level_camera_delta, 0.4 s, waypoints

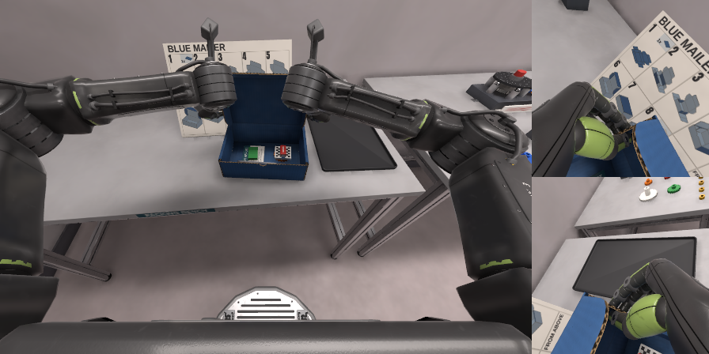R 119 294 498, -25 58 78, 96 23 13, 0, tips 15 37 124, 21 51 124, 4 52 125, -13 51 121, -27 49 109. L -121 294 512, 34 57 75, 94 -23 -25, 0, tips 15 -38 124, 20 -52 126, 5 -53 125, -12 -53 121, -28 -50 109. Base. Head 0 52. Camera 1313, 0 79 61, 100 0 0

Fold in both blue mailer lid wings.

R497508488515499501501t501518493i499496498m501492497r501496499l499500500 L502509487514501498500t501480492i499510496m500507497r500503499l501501500 B500500500
